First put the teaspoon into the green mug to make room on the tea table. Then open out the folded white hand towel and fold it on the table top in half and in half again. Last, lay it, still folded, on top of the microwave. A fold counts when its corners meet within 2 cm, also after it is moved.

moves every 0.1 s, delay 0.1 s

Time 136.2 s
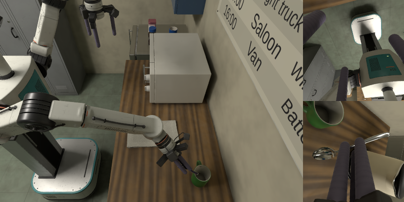C549 R545700325565564459568427496012e413620341 L443617445500600500501500400116e376592506

R535497503490486495500
R535498503490486494500
R534498503489486494500
R530498503490488495500
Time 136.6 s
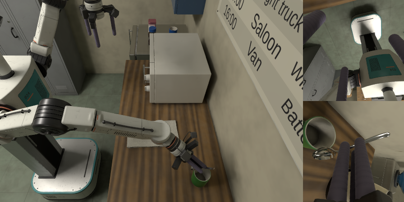C549 R561700327578552465561424522012e419631343 L443617445500600500501500400116e376592506

R523498502493490495500
R512498501496494497500
hold
hold
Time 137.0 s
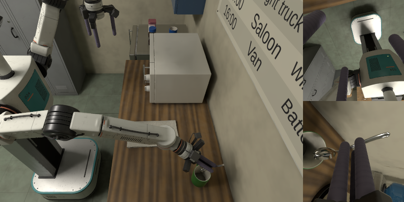C549 R568699327583547469556424533012e422637343 L443617445500600500501500400116e376592506

hold
hold
hold
hold
hold
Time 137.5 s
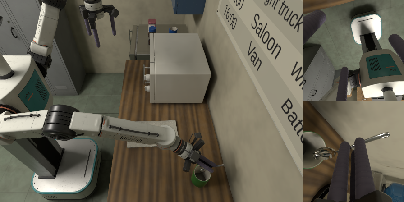C549 R568699327583547469556424533012e422637343 L443617445500600500501500400116e376592506

R497499500
hold
hold
hold
R498510501
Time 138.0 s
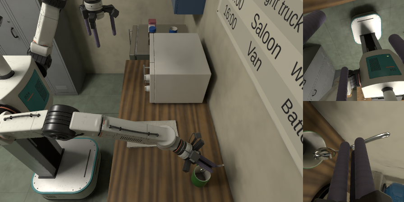C549 R568699327583547469556424533012e422636343 L443617445500600500501500400116e376592506

R498522501
R498528501
R497528502
R496525502e506517508
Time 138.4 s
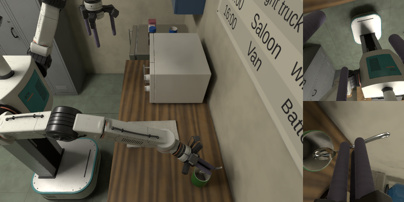C549 R568709328583547469556424533012e424642344 L443617445500600500501500400116e376592506

R495521502501500499500e505514508
R494517502
R494515501500500500510
R496508501500500500507
